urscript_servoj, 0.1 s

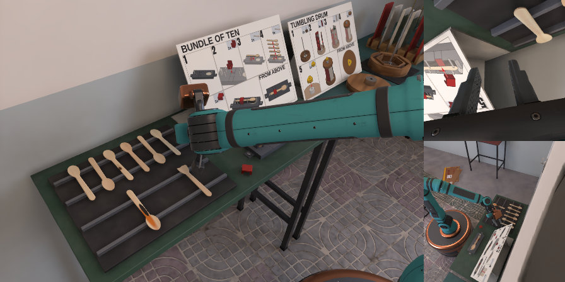R joints -35 -5 123 -62 42 91, 639 238 73, 76 -20 -62, 25 97 0, 36. Camera 42 538 618, 64 -39 -65, -49 -87 4
servoj([-0.6058, -0.0940, 2.1479, -1.0894, 0.7402, 1.5797])
rq_move(170)

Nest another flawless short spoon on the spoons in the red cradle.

servoj([-0.5697, -0.0594, 2.1239, -1.0809, 0.5385, 1.4315])
